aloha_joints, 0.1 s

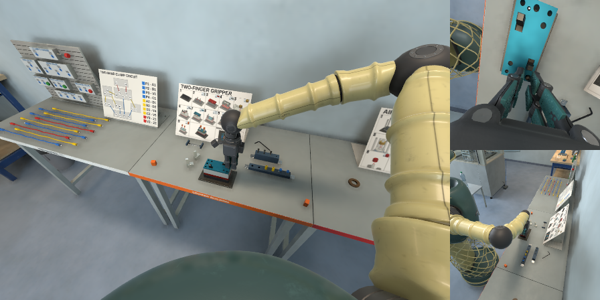R joints 111 35 55 117 96 64 8, 642 -92 98, 0 -1 -100, 92 -39 1, 15. Torso joints 705. Base. Head -6 45. Camera 132 -8 706, 70 -7 -71, -11 -99 0
[1.940, 0.611, 0.968, 2.034, 1.683, 1.109, 0.131, 0.13, 0.705, 0.000, 0.000, 0.000, -0.105, 0.790]

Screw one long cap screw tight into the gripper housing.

[1.945, 0.640, 0.967, 2.054, 1.678, 1.116, 0.130, 0.12, 0.703, 0.000, 0.000, 0.000, -0.105, 0.790]
